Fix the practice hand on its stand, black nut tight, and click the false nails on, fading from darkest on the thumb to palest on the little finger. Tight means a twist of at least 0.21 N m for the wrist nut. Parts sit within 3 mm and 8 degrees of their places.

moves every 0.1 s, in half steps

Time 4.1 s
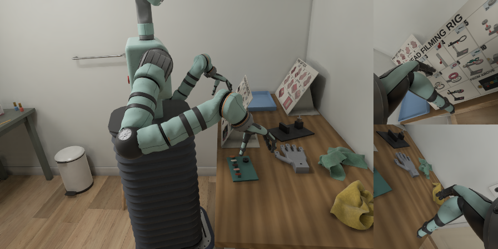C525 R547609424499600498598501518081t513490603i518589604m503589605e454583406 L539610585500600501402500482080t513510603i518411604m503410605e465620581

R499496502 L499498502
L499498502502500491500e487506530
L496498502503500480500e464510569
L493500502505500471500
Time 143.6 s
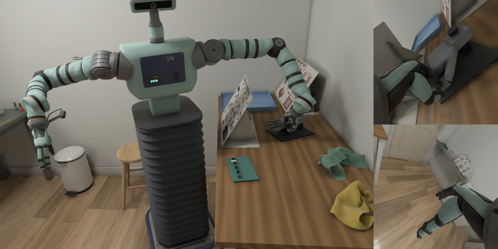C525 R369613440498600501527501404081t513490603i518589604m503590605e333562530 L617650541499600499531500405001t514472590i516454592m506463554e599553558

Lt500502500i500498500
L500502500t500503500i500497500
L500502500t500504501i500496501
Lt500508502i499490501m500500502
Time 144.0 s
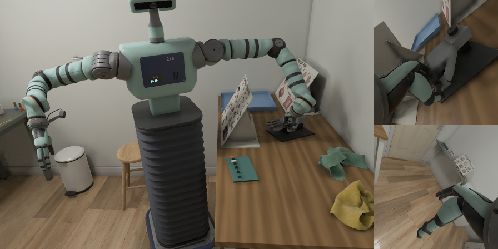C525 R369613440498600501527501404081t513490603i518589604m503590605e333562530 L617651541499600499531500405004t514474590i516452590m506463555e599553558

Lt499508502i498489501m500500504
Lt500507501i498489501m500500505
Lt500506501i499496500m500500505
Lt500501501i499500500m499500504
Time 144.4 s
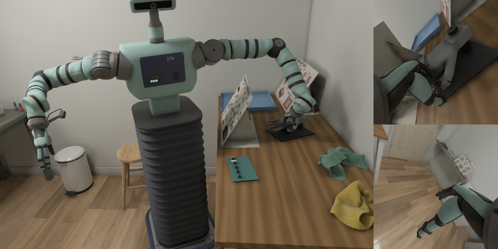C525 R369613440498600501527501404081t513490603i518589604m503590605e333562530 L617651541499600499531500405016t514481591i515442591m506463560e599553558

Lt500498499i500503499
Lt500495499i500505499m500500498
Lt500496499
Lt500497499
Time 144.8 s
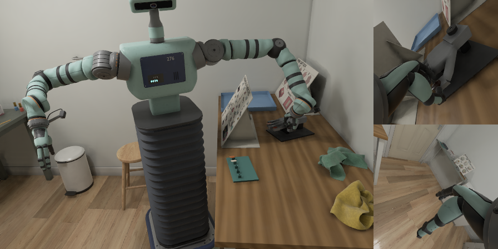C525 R369613440498600501527501404081t513490603i518589604m503590605e333562530 L617651541499600499531500405010t514478590i515446590m505463559e599553557

Lt500497499i500502500m500500497
L499494502t500499500i499498501m500500503
L499492502
L499488502
L500480500i500499500
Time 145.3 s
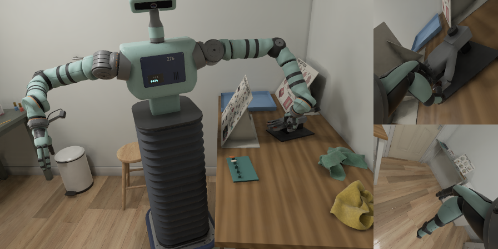C525 R369613440498600501527501404081t513490603i518589604m503590605e333562530 L617650541499600499531500405010t514477590i514445591m505464562e599552558

L501468496
L502460484
L496460459500502500500
L488466437500506500500
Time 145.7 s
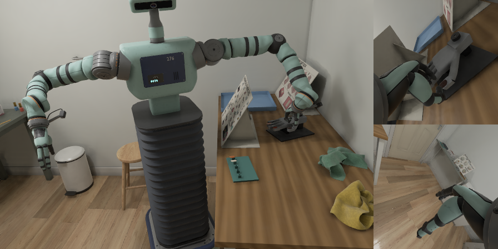C525 R369613440498600501527501404081t513490603i518589604m503590605e333562530 L617642536499600499530499405010t514477590i515444591m505463562e599548557

L468486424502508501500
L447504418503508500500
L433512413503510500500
L420516410502512501500
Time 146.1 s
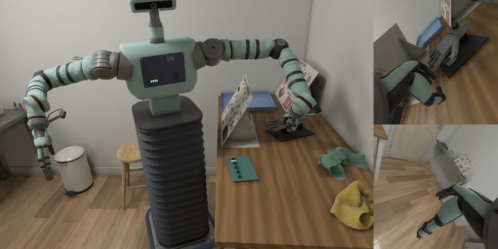C525 R369613440498600501527501404081t513490603i518589604m503590605e333562530 L607642518499600501524501403010t514477590i515444591m505463562e600555548

L396518412502512501500
L378518418503512500500
L375518439503512500500
L376516457502512501500
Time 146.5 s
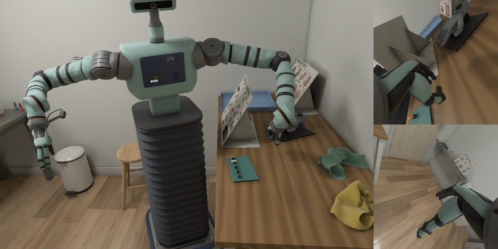C525 R369613440498600501527501404081t513490603i518589604m503590605e333562530 L582647500499600503514504401010t514477590i515444591m505463562e596566533

L381514471500512503500
L388514481502510501500
L397512486502508501500
L404512486500508503500
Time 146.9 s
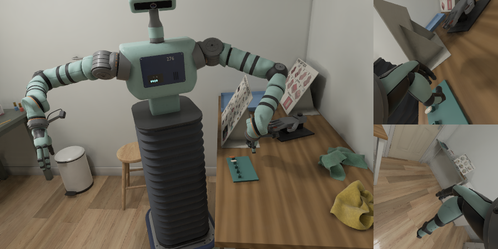C525 R369613440498600501527501404081t513490603i518589604m503590605e333562530 L557650495499600505506505400010t514477590i515444591m505463562e590575521

L416520488500506503500
L429526490502504501500
L449520494
L471512495
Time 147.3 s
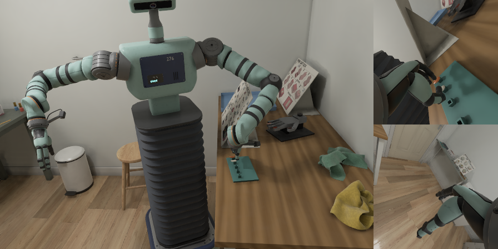C525 R369613440498600501527501404081t513490603i518589604m503590605e333562530 L540656492499600506502506400010t514477590i515444591m505463562e582583513

L487506500
hold
hold
hold
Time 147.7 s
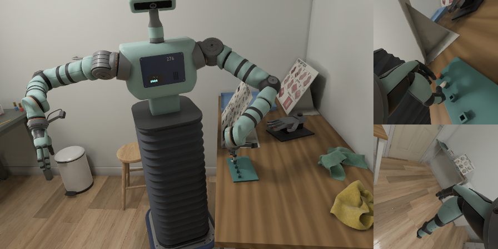C525 R369613440498600501527501404081t513490603i518589604m503590605e333562530 L539657492499600506502506400010t514477590i515444591m505463562e581584512

hold
hold
L503498502
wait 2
L502498504
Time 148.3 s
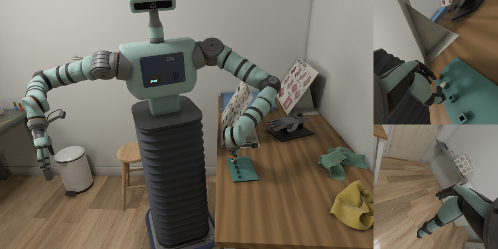C525 R369613440498600501527501404081t513490603i518589604m503590605e333562530 L539657492499600506502506400010t514477590i515444591m505463562e581584512

L501508506500502500500t500498500i500501500
L499518507t501495499i501505499m500500499
L501522506t500498500i500501500m500500501
L502520504t501495498i501504498m500500499e492518507
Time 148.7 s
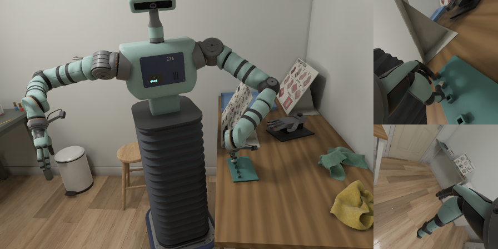C525 R369613440498600501527501404081t513490603i518589604m503590605e333562530 L539660493499600506502506400006t515474590i515447591m505463562e580586513

L500510503t500502501i500498501m500500501
hold
hold
Lt500499500i500502500
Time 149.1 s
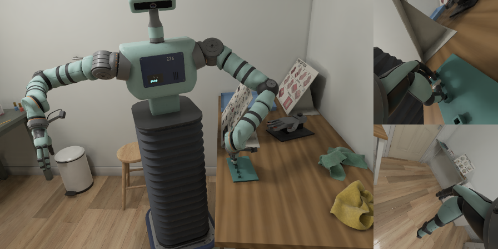C525 R369613440498600501527501404081t513490603i518589604m503590605e333562530 L539662493499600506502506400008t515475590i515446591m505463562e579588513

Lt500496500i500505500
hold
Lt500497500i500505500
Lt500503500i501505500
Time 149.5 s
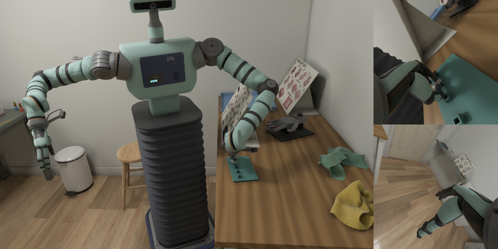C525 R369613440498600501527501404081t513490603i518589604m503590605e333562530 L539662493499600506502506400002t515472591i515450592m505463562e579588513

Lt500503500i500501500
Lt500499499i500502499m500500499
Li500502498m500500497
hold
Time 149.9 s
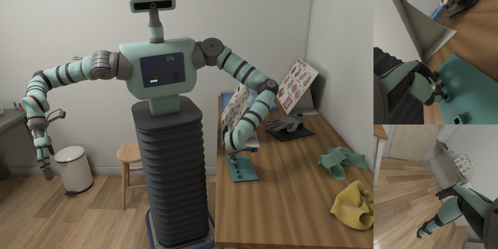C525 R369613440498600501527501404081t513490603i518589604m503590605e333562530 L539662493499600506502506400003t515473590i515452591m506463561e579588513

L502498501t501496499i501504499m500500497
Lm500500497
hold
Lt500497499m500500497
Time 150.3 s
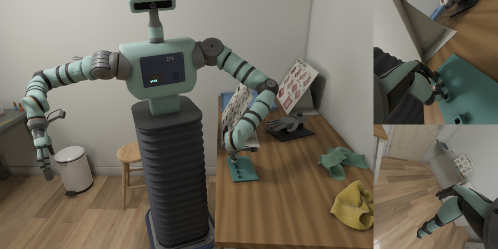C525 R369613440498600501527501404081t513490603i518589604m503590605e333562530 L539662493499600506502506400001t515472590i516453592m506463557e579588513

Li500503498
Lm500500498
hold
L502498501
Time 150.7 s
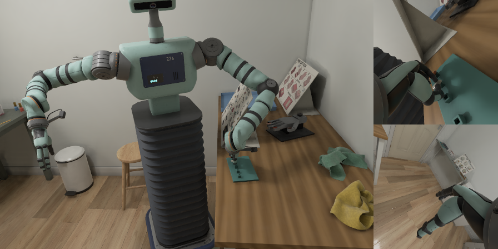C525 R369613440498600501527501404081t513490603i518589604m503590605e333562530 L539662493499600506502506400001t515472590i516453591m506463555e579588513

L502494501
L502488501
L500480503t500497499i500504499m500499499
L506470505
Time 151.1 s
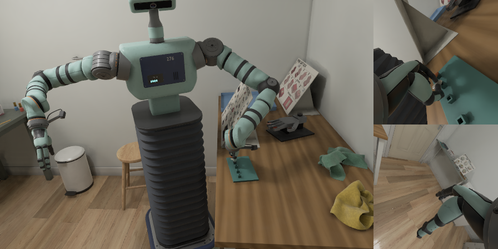C525 R369613440498600501527501404081t513490603i518589604m503590605e333562530 L539659493499600506502506400001t515472590i516454591m506463555e580587513

L516460505i501504499
L534454509500498500500t501496498i501504498
L556454516500496500500
L572464521500496500500
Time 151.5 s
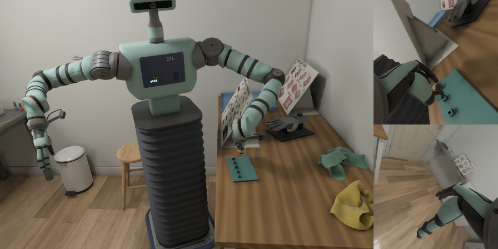C525 R369613440498600501527501404081t513490603i518589604m503590605e333562530 L549649495499600505503505400001t515472590i516454592m506462554e587579517

L580478524500494500500
L586486526498494499500
L588488523498494499500
L591488523500494500500
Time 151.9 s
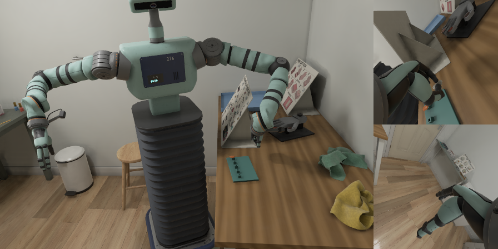C525 R369613440498600501527501404081t513490603i518589604m503590605e333562530 L568647500498600504508504400001t515472590i516454592m506462554e594569528

L593492524498494499500
L596492529498494499500
L600488537498492499500
L600486560498492499500
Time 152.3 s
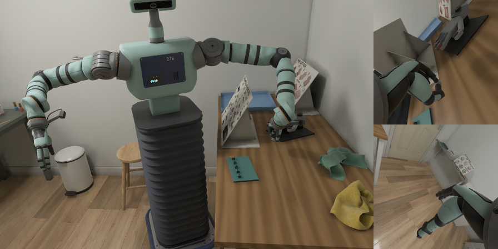C525 R369613440498600501527501404081t513490603i518589604m503590605e333562530 L590645508498600503514503401001t515472590i516454592m506462554e598561538

L598484589498490499500
L577484613497490498500
L549486629497490498500
L522488628498490499500
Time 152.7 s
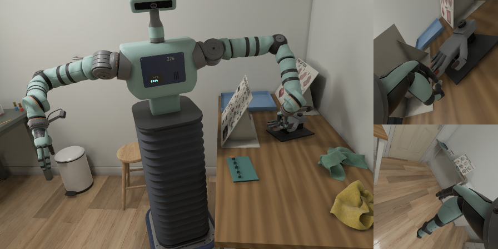C525 R369613440498600501527501404081t513490603i518589604m503590605e333562530 L605642534499600501522501402000t515471590i516455591m506462554e600549555

L499486616500492500500
L490488601500492500500
L485492587499494502500
L486500573499496502500
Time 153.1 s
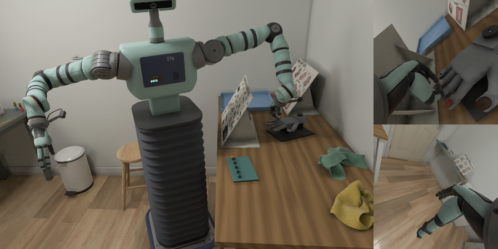C525 R369613440498600501527501404081t513490603i518589604m503590605e333562530 L602641555499600499527500404000t515471590i516455591m506462554e597537565

L487510559500496500500
L490518543
L494522531500498500500
L496520525
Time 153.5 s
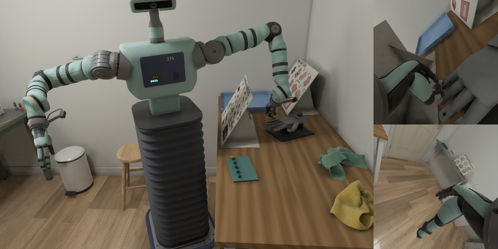C525 R369613440498600501527501404081t513490603i518589604m503590605e333562530 L600646564499600499529499404000t515471590i516455591m506462554e596536567

L497516518
L497510510
hold
hold
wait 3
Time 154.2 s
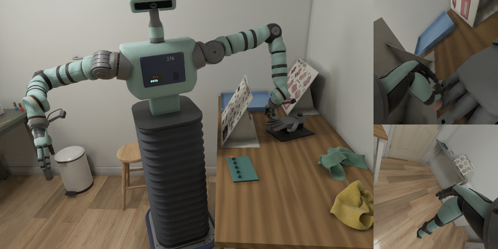C525 R369613440498600501527501404081t513490603i518589604m503590605e333562530 L600648566499600499529499404000t515471590i516455591m506462554e597538567

L500498497
hold
hold
hold
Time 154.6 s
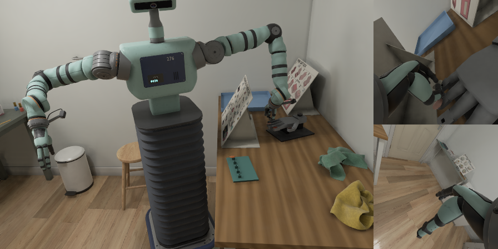C525 R369613440498600501527501404081t513490603i518589604m503590605e333562530 L600648566499600499529499404000t515471590i516455591m506462554e597538567

L496500499500496500500
L491502498500492500500
hold
hold
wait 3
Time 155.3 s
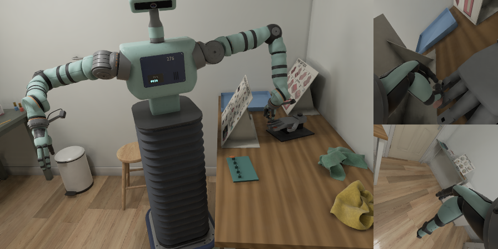C525 R369613440498600501527501404081t513490603i518589604m503590605e333562530 L599648566499600499532499405000t515471590i516455591m506462554e597539567

L500502500
L500506500
L500506500
L500508500
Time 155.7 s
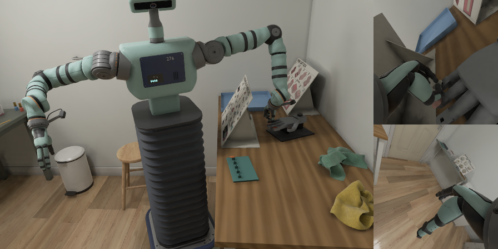C525 R369613440498600501527501404081t513490603i518589604m503590605e333562530 L599649566499600499532500405000t515471589i516455590m506462554e597539567

L500498500
hold
hold
hold
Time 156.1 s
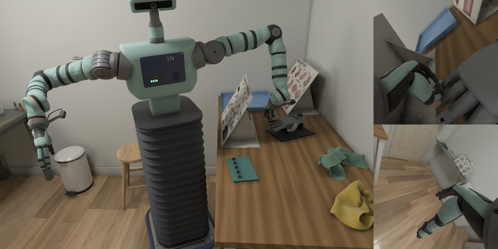C525 R369613440498600501527501404081t513490603i518589604m503590605e333562530 L599649566499600499532499405000t515471589i516455591m506462554e597539567

hold
hold
hold
L502500501
L502502501
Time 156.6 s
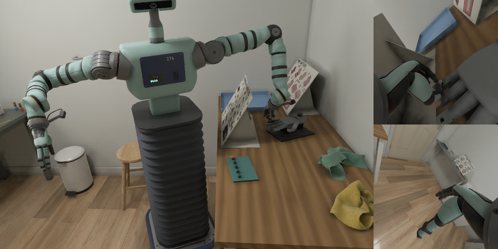C525 R369613440498600501527501404081t513490603i518589604m503590605e333562530 L599649566499600499532499405000t515471589i516455591m506462554e597539567

hold
hold
hold
L502500501
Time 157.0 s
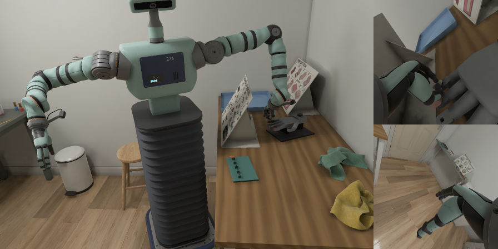C525 R369613440498600501527501404081t513490603i518589604m503590605e333562530 L599649566499600499532499405000t515471589i516455591m506462554e597539567

L502496501
L502494501
hold
L500496500
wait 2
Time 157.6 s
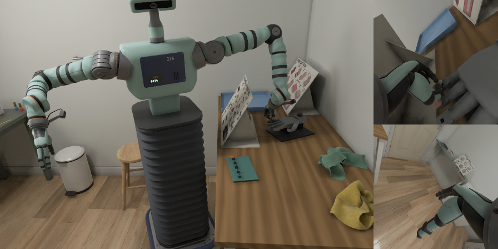C525 R369613440498600501527501404081t513490603i518589604m503590605e333562530 L599648566499600499532499405000t515471590i516455591m506462554e597539567

hold
hold
L498500499
L498504499
L500506500
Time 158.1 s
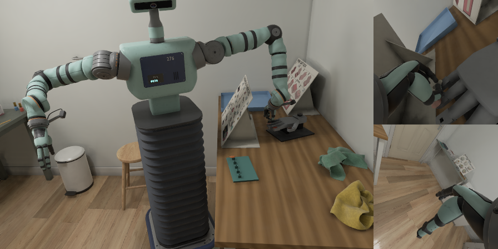C525 R369613440498600501527501404081t513490603i518589604m503590605e333562530 L599649566499600499532499405000t515471590i516455591m506462554e597539567

L500506500
L500506500
L500506500
L499508502
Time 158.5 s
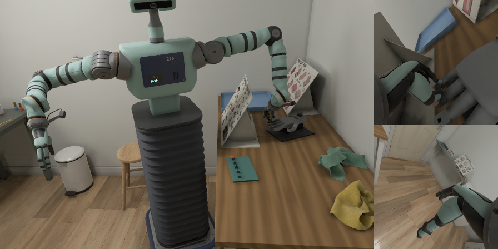C525 R369613440498600501527501404081t513490603i518589604m503590605e333562530 L599651566499600499532499405000t515471589i516455591m506462554e597541567

L500498500
hold
hold
hold
hold
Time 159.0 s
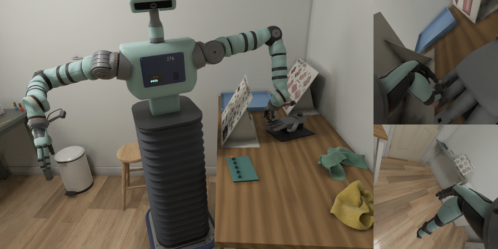C525 R369613440498600501527501404081t513490603i518589604m503590605e333562530 L599650566499600499532499405000t515471590i516455591m506462554e597541567

hold
hold
L500500500
L500502500
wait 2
L500498500
hold
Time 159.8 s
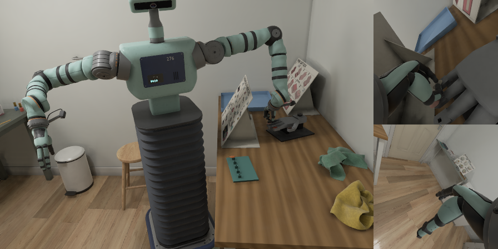C525 R369613440498600501527501404081t513490603i518589604m503590605e333562530 L599650566499600499532499405000t515471590i516455591m506462554e597541567

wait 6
Lt500497499i500502499
L500500500t500499500i500501500
L500502500t500501500i500499500
Lt500502500i500498500
Lt500503500i500497500
L500502500t500504500i500496500
Lt500508502i499491501m500500502
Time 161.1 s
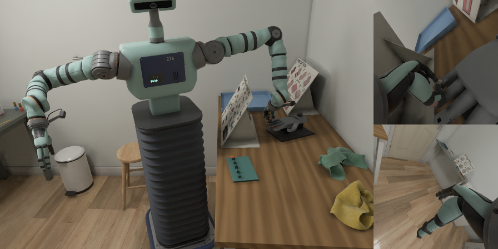C525 R369613440498600501527501404081t513490603i518589604m503590605e333562530 L599651566499600499532499405003t515473589i516453590m506462554e597541567

Lt499507501i498489501m500501504
Lt499506502i498489502m500500505
Li499497501m500500505
Lm500500504
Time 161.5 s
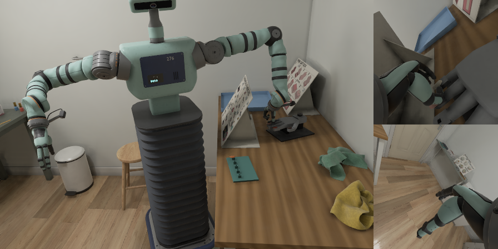C525 R369613440498600501527501404081t513490603i518589604m503590605e333562530 L599651566499600499532499405013t515479590i514442592m506463559e597541567

Li500502500
hold
Lt499502502i500501500m500500501
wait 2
L500498497
L501494496
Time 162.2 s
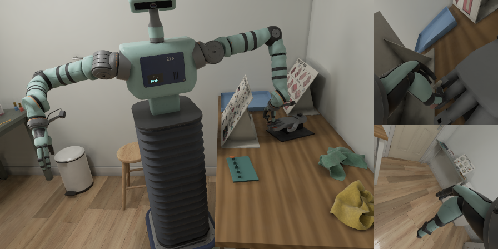C525 R369613440498600501527501404081t513490603i518589604m503590605e333562530 L599651566499600499532499405012t514479591i514444592m506463562e597541567

L500486497t499502501
L500476497
L506458489t500498499
L511446476500502500500t501496499
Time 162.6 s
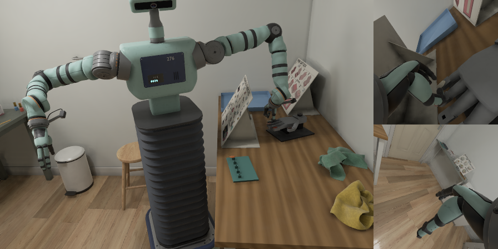C525 R369613440498600501527501404081t513490603i518589604m503590605e333562530 L600645564499600499532499405014t514480592i514444592m506463562e596536567

L522450449502504501500
L533464419502506501500
L534490385502508501500
L525510360503510500500
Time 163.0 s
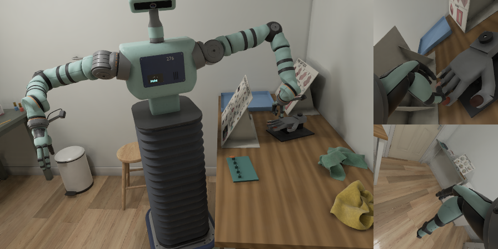C525 R369613440498600501527501404081t513490603i518589604m503590605e333562530 L606638547498600500528500404010t514477591i514444592m506463562e597538564

L501520349503510500500
L473522352503512500500
L436522370501514498500
L405522391501512498500
